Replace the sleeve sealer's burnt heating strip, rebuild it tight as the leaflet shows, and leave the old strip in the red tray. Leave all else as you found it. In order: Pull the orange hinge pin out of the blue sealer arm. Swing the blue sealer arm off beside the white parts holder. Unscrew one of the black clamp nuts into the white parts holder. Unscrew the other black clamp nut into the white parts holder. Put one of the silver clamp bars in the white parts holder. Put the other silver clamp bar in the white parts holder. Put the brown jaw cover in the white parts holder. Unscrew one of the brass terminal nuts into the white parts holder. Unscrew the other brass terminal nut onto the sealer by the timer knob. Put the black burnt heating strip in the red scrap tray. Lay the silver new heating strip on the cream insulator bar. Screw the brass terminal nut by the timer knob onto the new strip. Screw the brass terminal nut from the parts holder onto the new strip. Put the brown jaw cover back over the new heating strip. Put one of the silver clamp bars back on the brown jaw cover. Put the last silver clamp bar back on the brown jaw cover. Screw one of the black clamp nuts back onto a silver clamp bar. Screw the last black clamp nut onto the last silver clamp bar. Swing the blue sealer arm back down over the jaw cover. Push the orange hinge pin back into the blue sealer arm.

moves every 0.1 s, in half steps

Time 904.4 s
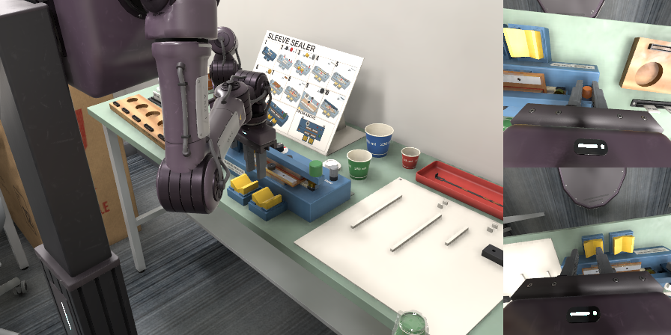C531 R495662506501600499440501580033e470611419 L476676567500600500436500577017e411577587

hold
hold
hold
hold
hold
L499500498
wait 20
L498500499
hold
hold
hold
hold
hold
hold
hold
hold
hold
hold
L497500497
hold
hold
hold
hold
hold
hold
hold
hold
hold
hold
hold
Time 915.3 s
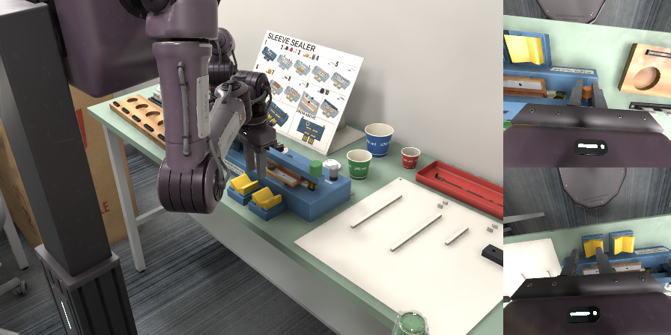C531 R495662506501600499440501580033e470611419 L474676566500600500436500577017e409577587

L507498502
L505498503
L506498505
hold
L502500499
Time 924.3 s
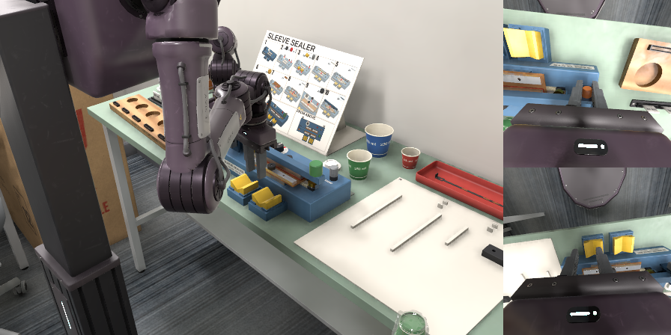C531 R495662506501600499440501580033e470611419 L476676567500600499436500577017e410577587

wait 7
L500498500
L502498501
hold
L502500499
hold
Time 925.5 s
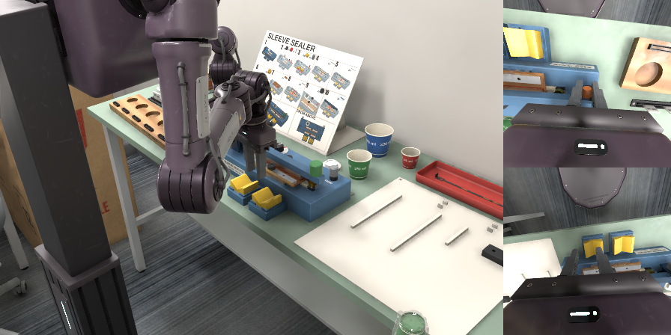C531 R495662506501600499440501580033e470611419 L476676567500600499436500577017e411578587

hold
L502498501
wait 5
L499498498500500500500
hold
hold
hold
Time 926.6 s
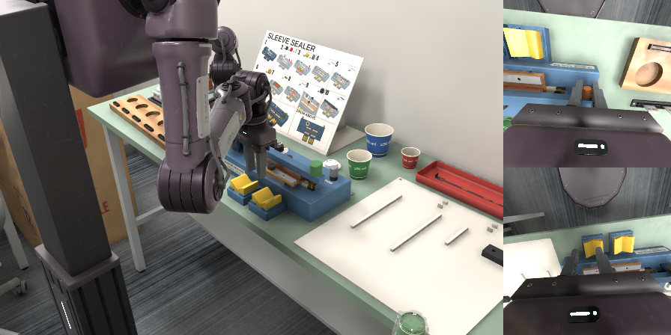C531 R495662506501600499440501580033e470611419 L476676567500600499436501577017e411578587

R499494496
hold
hold
hold
L499498498500500500517
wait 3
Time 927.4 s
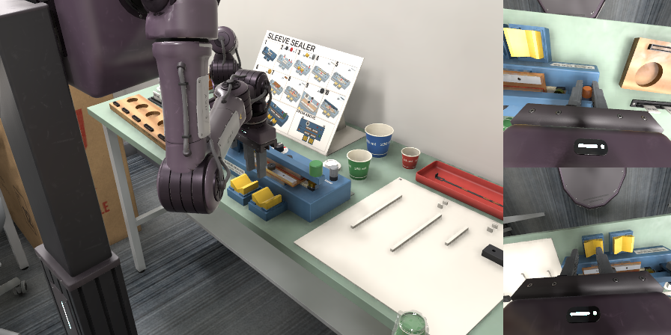C531 R495661506501600499440501580033e470611419 L476676567500600499436501577019e411578587

hold
hold
hold
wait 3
L498494499
L498490499502500499500
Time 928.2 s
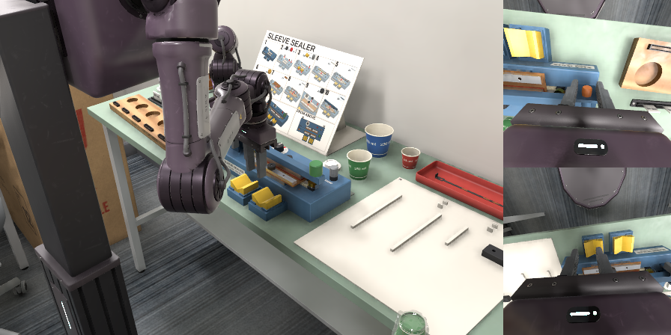C531 R495661506501600499440501580033e470611419 L476675567500600499436500577034e411577587

hold
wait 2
R499500496500500500505 L499496498
L499492498500500500504
R498498494 L498484499
R498494492500500500511 L494476495500500500505
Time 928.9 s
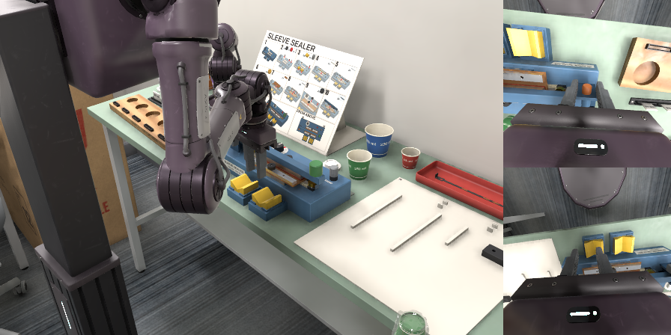C531 R495661505501600499440501580033e470611419 L476673567500600500436500577034e410577587

R500492492 L492468494
R500492492500500500510 L489464493500500500514
R499492490 L483460493
R500490487500500500506 L479456492500500500511e486472517
R498488488 L472458492e487462521
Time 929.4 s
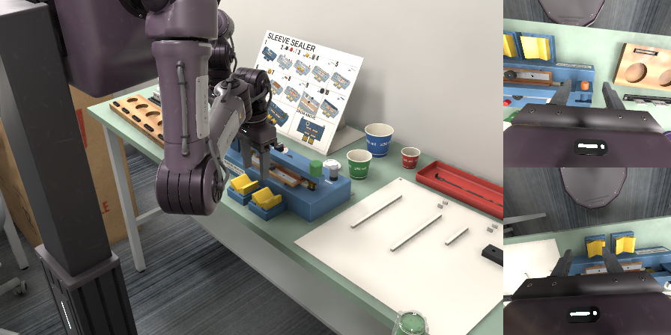C531 R495659503501600499440501580057e470610417 L472663566500600500436501577063e406572591

R498488488500500500507 L465462490500500500505e485462519
R501488489 L462468484e482466516
R501488489500500500507 L459472483500500500505e481468514
R500490487 L457474484
R500490487500500500505 L457474484501500502504
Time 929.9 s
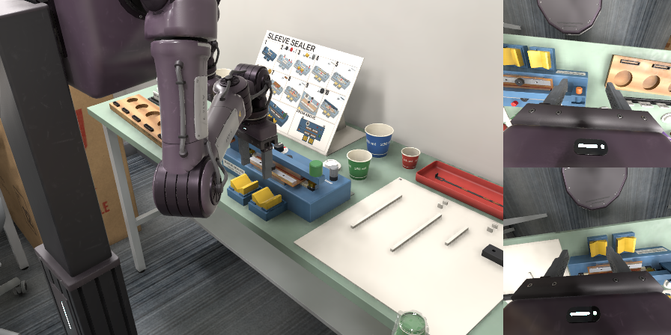C531 R495657501500600499440501580071e470610414 L463655563501600500436501577073e400563595

R501490489 L464478484e481480506
R499492490500500500503 L471484486e488472508
R500494492 L476488489
R502496493 L481488491500500500503
R501496496 L486492494
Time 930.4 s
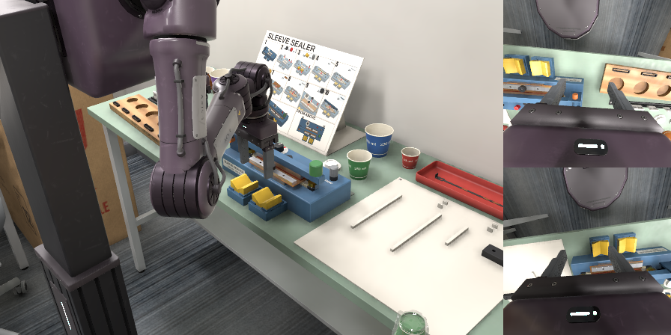C531 R495654498500600499440501580079e469609413 L454650559500600500436500577080e395559596

R499496496 L490494495
hold
R499500496500500500504
R499500498
hold
hold
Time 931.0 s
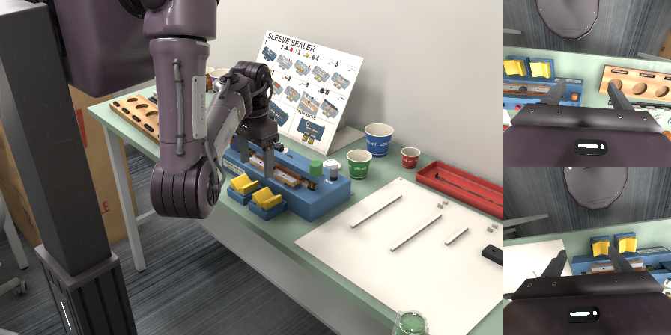C531 R495654498500600499440501580080e469609413 L453649559500600500436500577080e394558596

R499498498500500500503
R499498498500500500497
hold
R499500496
hold
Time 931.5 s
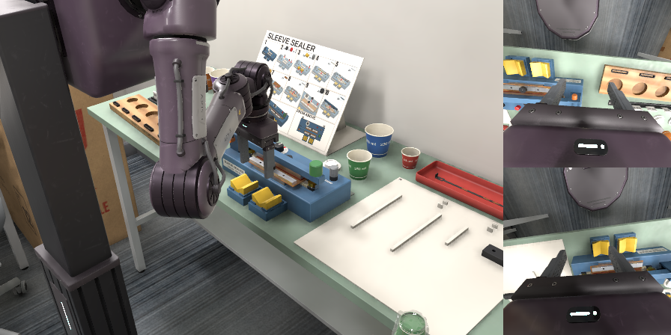C531 R495654498500600499440501580080e469609413 L453649559500600500436500577080e394558596

hold
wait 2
L499502498
L499504498
hold
hold
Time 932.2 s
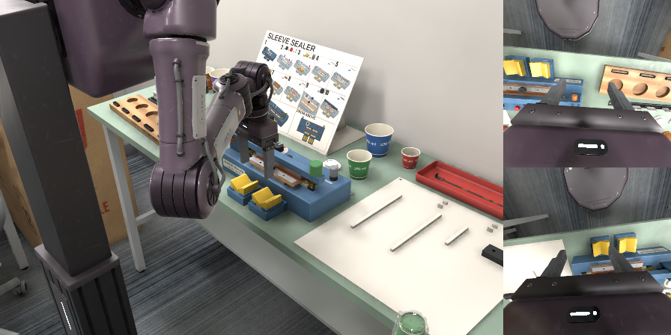C531 R495654498500600499440501580080e469609413 L453650559500600500436500577080e394559596

hold
hold
hold
hold
hold
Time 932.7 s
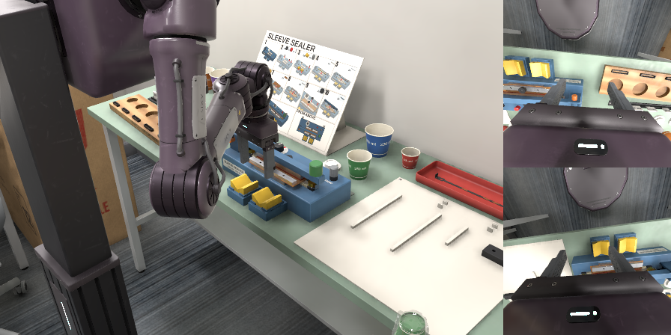C531 R495654498500600499440501580080e469609413 L453650559500600500436500577080e394559596

hold
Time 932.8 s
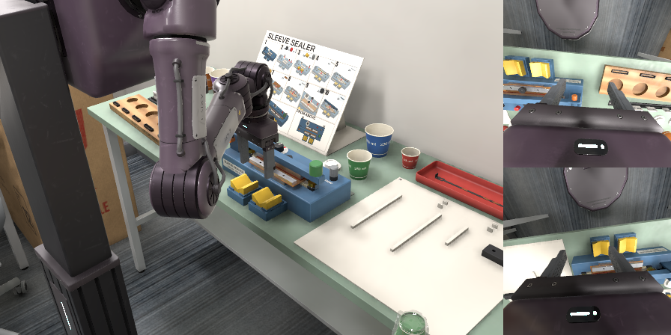C531 R495654498500600499440501580080e469609413 L453650559500600500436500577080e394559596

hold
hold
hold
hold
hold
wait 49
done
